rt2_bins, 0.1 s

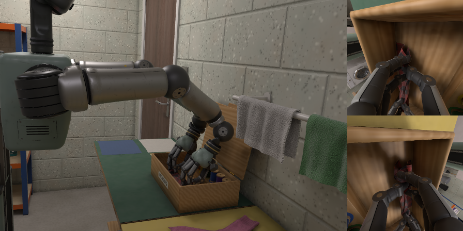R 545 -52 63, -50 8 -86, -87 -4 50, 0, tips 0 -1 142, 23 -8 143, 0 16 147, -23 3 144. L 547 108 61, -50 -9 -86, 87 -5 -50, 0, tips 0 2 145, 23 4 143, 0 -16 148, -23 4 145. Base. Camera 131 -1006 527, 33 92 -20, 94 -33 6

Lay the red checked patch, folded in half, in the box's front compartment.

0 130 129 127 129 125 127 255 128 128 128 128 128 128 128 128 128 128 128 128 130 128 127 127 126 128 254 128 128 128 128 128 128 128 128 128 128 128 128 128 128 128
